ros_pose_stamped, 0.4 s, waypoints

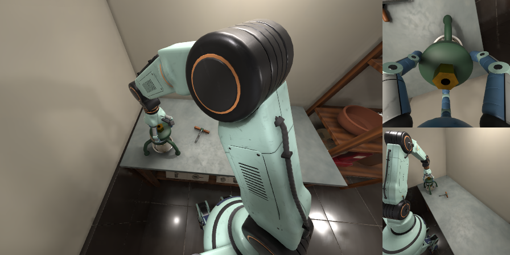R 424 271 170, 0 -1 -100, -30 95 -1, 99, tips 0 -60 147, 50 28 147, -48 27 147. Base. Camera 43 195 700, 56 -13 -82, -22 -98 0
pose: {position: {x: 0.4242, y: 0.2708, z: 0.1697}, orientation: {x: 0.151, y: -0.989, z: 0.003, w: 0.001}}
gripper: {position: 0.0988}
thumb: {thumb_x: 0.0000, thumb_y: -0.0595, thumb_z: 0.1475}
index: {index_x: 0.0504, index_y: 0.0279, index_z: 0.1468}
middle: {middle_x: -0.0482, middle_y: 0.0267, middle_z: 0.1470}
base: {forward: 0.0000, left: 0.0000, turn_left: 0.000}

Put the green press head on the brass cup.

pose: {position: {x: 0.4255, y: 0.2815, z: 0.1676}, orientation: {x: 0.151, y: -0.989, z: -0.003, w: 0.001}}
gripper: {position: 0.0841}
thumb: {thumb_x: 0.0000, thumb_y: -0.0393, thumb_z: 0.1464}
index: {index_x: 0.0173, index_y: 0.0100, index_z: 0.1408}
middle: {middle_x: -0.0153, middle_y: 0.0131, middle_z: 0.1409}
base: {forward: -0.0003, left: 0.0005, turn_left: 0.000}
